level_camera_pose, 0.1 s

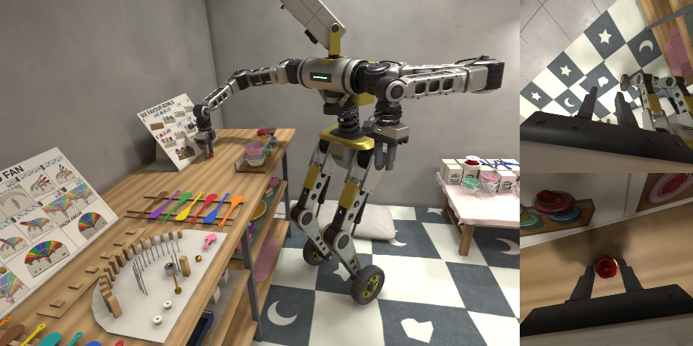R -297 532 1396, 0 100 0, 31 0 95, 44. L 320 386 813, 0 100 0, -42 0 91, 32. Base. Camera 552, -4 43 90, 100 9 0
R426633599500600500531500595044 L580597453500600500458500591032 B500500500

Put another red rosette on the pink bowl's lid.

R426633599500600500531500595032
